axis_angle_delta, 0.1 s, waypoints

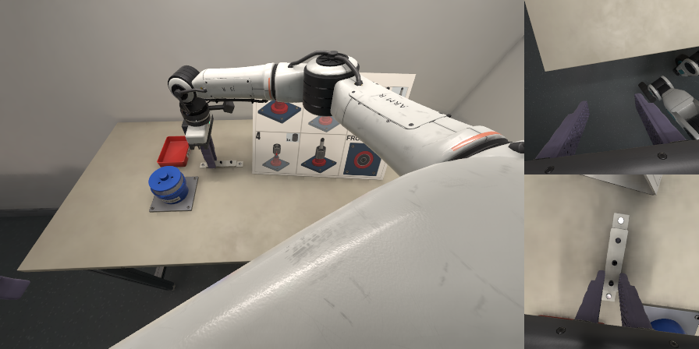R 571 -99 23, 0 0 -100, -88 47 0, 23. L 362 300 173, 0 0 -100, -48 -88 0, 75. Base. Head -30 53. Camera 134 -37 492, 52 -30 -80, -50 -86 0

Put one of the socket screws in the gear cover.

right position: 0.0 0.0 0.0; rotation: -0.19 -0.36 0.92 0.5; gripper: 0.0
left position: -0.1 -0.1 0.0; rotation: 0.10 1.00 0.02 0.7
base: 0.0 0.0 0.0
head: 0.7 -0.7
